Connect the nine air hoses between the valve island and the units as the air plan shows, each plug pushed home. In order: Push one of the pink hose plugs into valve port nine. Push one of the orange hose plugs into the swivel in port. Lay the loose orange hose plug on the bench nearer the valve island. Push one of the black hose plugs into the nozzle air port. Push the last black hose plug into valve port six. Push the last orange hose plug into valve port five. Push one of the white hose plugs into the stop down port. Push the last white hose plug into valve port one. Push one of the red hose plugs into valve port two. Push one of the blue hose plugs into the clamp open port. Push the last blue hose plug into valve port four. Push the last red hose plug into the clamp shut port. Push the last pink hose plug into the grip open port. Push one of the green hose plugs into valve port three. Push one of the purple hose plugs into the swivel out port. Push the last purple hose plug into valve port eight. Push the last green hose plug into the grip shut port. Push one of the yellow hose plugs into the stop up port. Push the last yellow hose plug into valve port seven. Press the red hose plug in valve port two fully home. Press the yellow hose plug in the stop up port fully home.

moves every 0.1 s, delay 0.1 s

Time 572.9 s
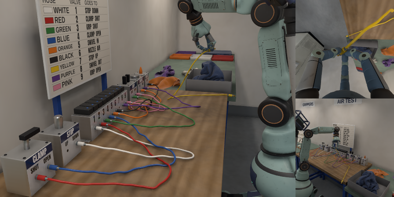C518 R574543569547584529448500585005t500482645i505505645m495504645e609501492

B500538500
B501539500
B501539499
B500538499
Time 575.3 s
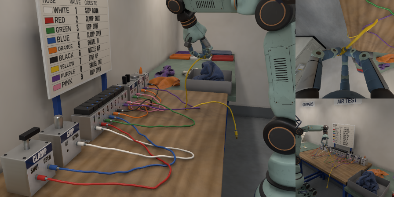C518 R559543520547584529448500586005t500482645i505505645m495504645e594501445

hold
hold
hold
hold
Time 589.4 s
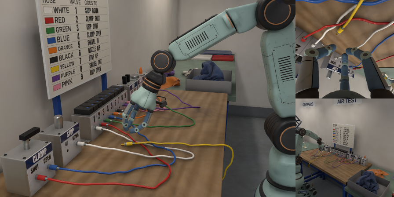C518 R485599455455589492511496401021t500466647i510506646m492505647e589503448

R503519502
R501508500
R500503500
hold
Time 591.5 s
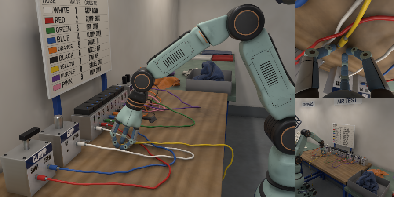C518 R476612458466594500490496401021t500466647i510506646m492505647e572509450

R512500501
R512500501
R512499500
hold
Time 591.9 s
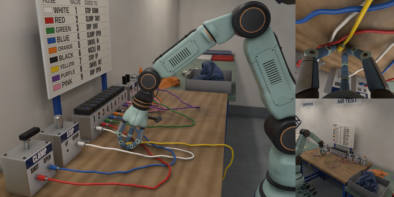C518 R482612458466594500490497401021t500466647i510506646m492505647e577507450

R502500500
R500501500
hold
hold
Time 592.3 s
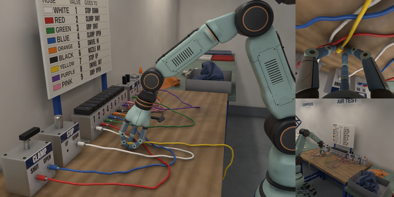C518 R483612458466594500490497401020t500466647i510506646m492505647e577507450

hold
R501501500500500501500
R502503501
hold
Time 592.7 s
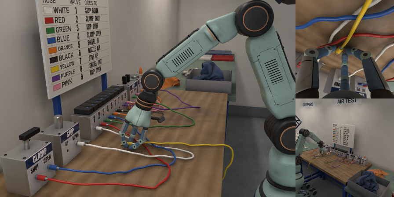C518 R483612458465594500490497401020t500467647i509506646m492505647e578507450

Ri502499501
Rt500499500i504499502
Ri505499502
Rt500506500i500499501
Rt500512500
R500502500t500512500
R500503500t500513500
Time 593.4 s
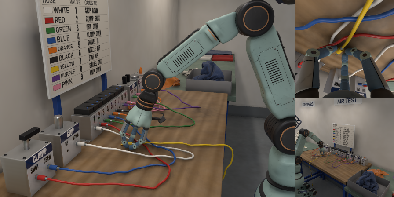C518 R484612458465594500490497401016t500472647i508506646m492505647e578507450

R500504500t500513500
R500506499t500507497i492494496m509495495
R499508499t500517490i478485484m523486484
R499508498t500525483i469480471m532480471
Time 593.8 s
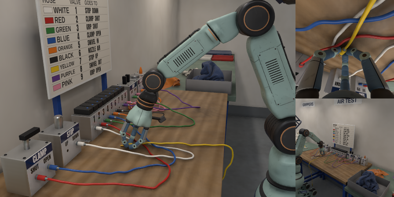C518 R484612459464593501490497401009t500480647i507506646m493505646e577507450

Rt500524486i471482474m529482475
Rt500527484i469481470m531481470
Rt500528483i468480468m532480468
Ri467480467m533480467
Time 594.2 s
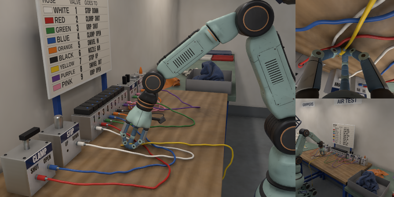C518 R483613459464593501490497401005t500481645i505504645m495504645e577507450

hold
hold
R500499498
R499490497
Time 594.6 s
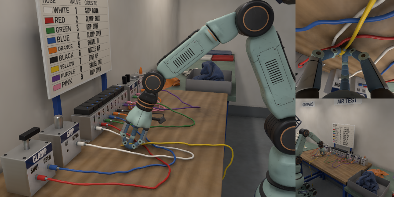C518 R484613459465594501490497401005t500482645i505505645m495504645e578507450

R496476494500501500500t500526485i470481471m531481471
R492465489500502501500t500520490i475484479m525484479
R487463482500503501500m524485480
R481466475501505501500i476484479
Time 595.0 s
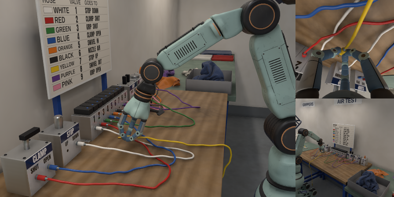C518 R480600454464593502487497401005t500481646i505504646m495504645e581505448

R476475470501506501500t500522488i474483477m526484477
R472483467501507502500t500520489i475484479m525485479
R468491467501507503500
R466499468501507503500
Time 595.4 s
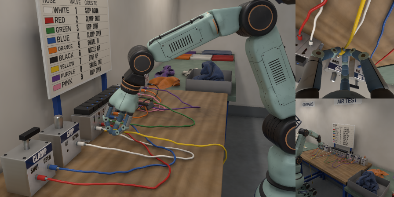C518 R468591440462592508477499403006t500481646i505504646m495504645e574508446

R465509472501506502500
R465517476501505502500
R468522484501503501500
R474523492500502501500i475485479
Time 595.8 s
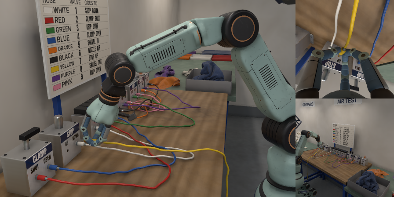C518 R454597430462591513470500405005t500481646i506504646m495504645e559516440

R482518499
R490512501500500502500
R496505501
hold
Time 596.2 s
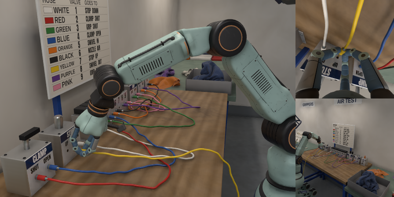C518 R449603430460591513469500405005t500481646i505504646m495504645e554520439

R500500500500500500500
R500500500
hold
hold
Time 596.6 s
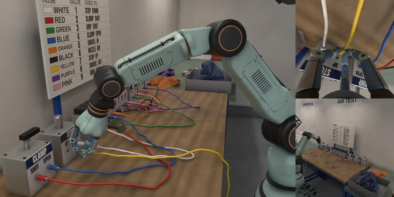C518 R449603430460591513469500405005t500481646i505504646m495504645e554520439

hold
hold
hold
hold
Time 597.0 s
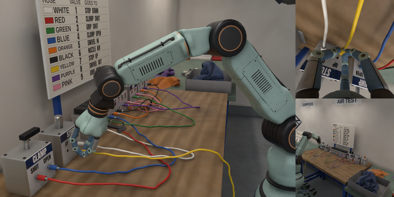C518 R449603430460591513469500405005t500481646i505504646m495504645e554520439

hold
hold
hold
R496500500500501502500
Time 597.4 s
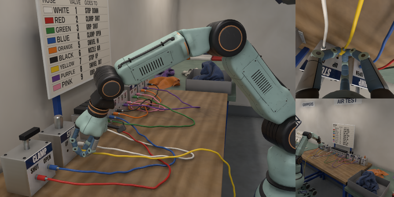C518 R449603430460591513469500405005t500481646i505504646m495504645e554520439

R493499500501503503500
R492499500501502503500
R493500501501501502500
R494501502
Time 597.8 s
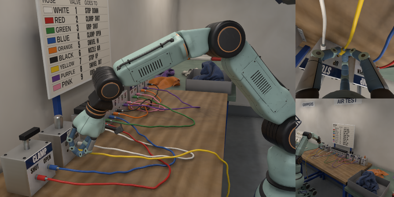C518 R445603430457589515466500406005t500481646i505504646m495504645e553521439

R495502501
R496502500
R496502500
R496501501
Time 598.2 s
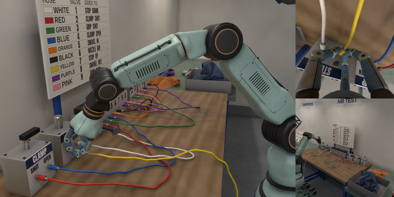C518 R443603430457589515466500406005t500481646i505504646m495504645e551522438

R496501501
hold
hold
Rt500523487i472483475m527483476
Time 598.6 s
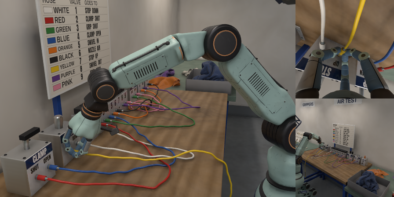C518 R443604431457589515466500406005t500481646i505504646m495504645e551523438

Rt500526485i469481471m530482472
Rt500528482i467480466m532480467
hold
R498500501t500528483i467480467
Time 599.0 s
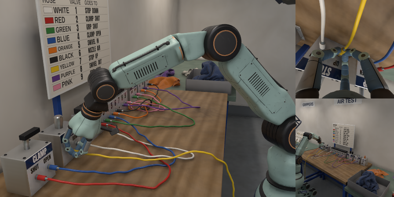C518 R443604431457589515466500406005t500482645i505504646m495504645e551523438

R496500501
R495500501
hold
R497500501
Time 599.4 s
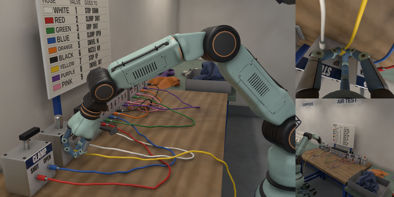C518 R442603431457589515466500406005t500482645i505504646m496504645e550523438

hold
R497500501500500501500
hold
hold
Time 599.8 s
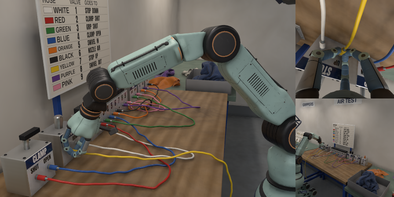C518 R441603431457589515466500406005t500482645i505504646m496504645e550523438

R496500501
R493500502
R491500503
R490500503
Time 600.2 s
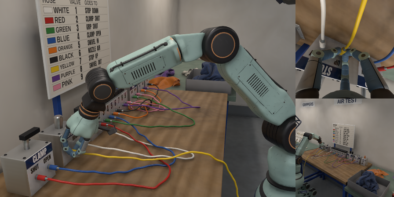C518 R440603431457589515466500406005t500482645i506504646m497504645e549524438

R489500503m531480468
R488501503
R488501503
R490501503i465480466
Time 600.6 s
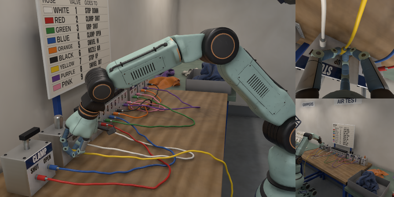C518 R440603431456589516466500406005t500482645i508504646m499504645e548525438

R493501502
R496501501
hold
hold
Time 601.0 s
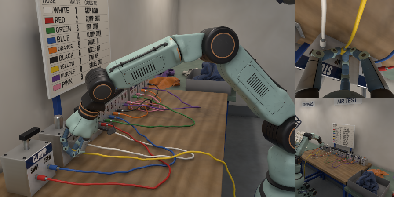C518 R440603432456589516466500406005t500482645i508504646m498504645e549524438

hold
hold
R499501500
R502501499
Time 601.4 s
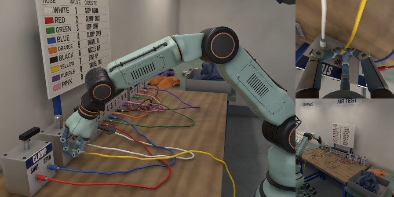C518 R440603432456589516466500406005t500482645i508504646m498504645e549524438

R502501499
Rt500525485i467481469m528481471
Rt500520490i473484478m522485479
Rt500519490i473485479m522485480
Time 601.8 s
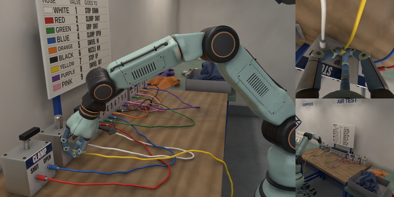C518 R441603431457589515466500406005t500482645i507504646m497504645e549524438

Ri473485478
Rt500520490
hold
hold
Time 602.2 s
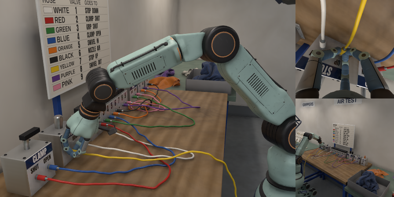C518 R441603431457589515466500406005t500481645i507504646m497504645e549524438

hold
hold
hold
hold
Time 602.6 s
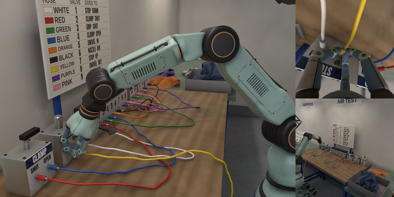C518 R441603431457589515466500406005t500481645i507504646m497504645e549524438

Rt500506496i487492491m508493493
Rt500485499i503502500m494501501
Rt500487497
Rt500488497
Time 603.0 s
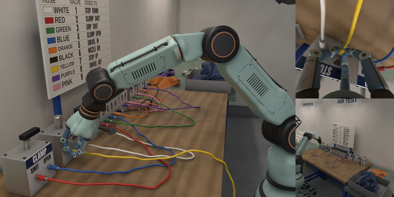C518 R441603431457589515466500406015t500471644i509505646m494504645e549524438

Rt500492501m497502502
Rt500498503m495502503
Rt500501503m493503503
Rt500503501m492503503
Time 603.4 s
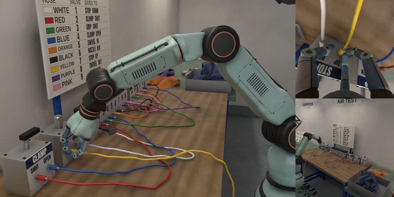C518 R441603431456589515466500406021t500465645i510506646m493505647e550524438

Rm491502502
hold
Rt500501500m491502502
hold
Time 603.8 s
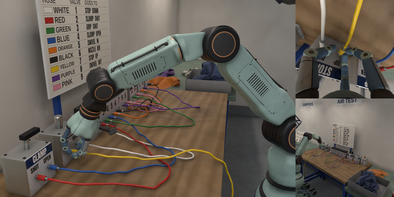C518 R441604431457589515466500406020t500467646i510506646m492505646e550524438

Rm491501503
hold
R501500499m491501504
R504500498
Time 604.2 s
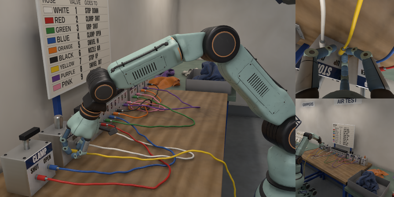C518 R441604431456589515466500406021t500468646i510506646m490505647e550523438

R507500497m493502503
R507499497m499501500
R505500498t500499500m505500498
Rm507499497
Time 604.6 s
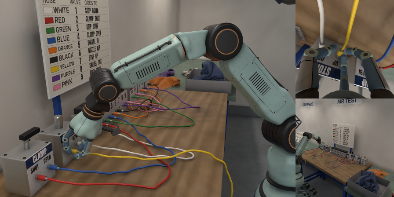C518 R444603430456589515466499406024t500468646i510506646m486506649e552522438

Rt500499501
Rt500499501
hold
hold
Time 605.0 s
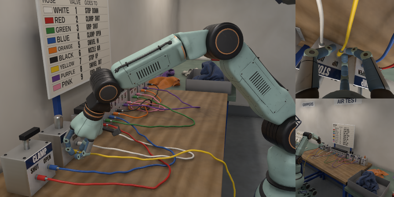C518 R444604430457589515466500406021t500467646i510506646m490505647e552522438

hold
Rm501500500
hold
hold
